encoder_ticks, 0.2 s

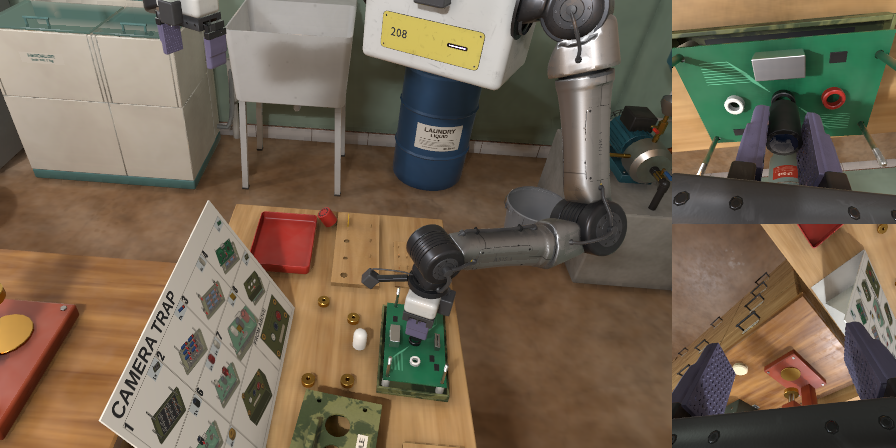R joints 68 59 -48 124 94 -115 62, 410 -300 472, 0 0 -100, 0 100 0, 94. L joints 13 26 -35 105 29 -99 139, 404 194 84, 0 0 -100, -98 -19 0, 27. Torso joints 505. Base. Camera 1013 372 803, -67 -40 -63, -55 84 4
2827,2723,1499,3464,3117,739,2753,94,2191,2346,1648,3241,2377,919,3633,27,505,0,0,2048

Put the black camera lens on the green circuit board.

2827,2723,1499,3464,3117,739,2753,94,2191,2343,1645,3234,2373,925,3632,20,505,0,0,2048
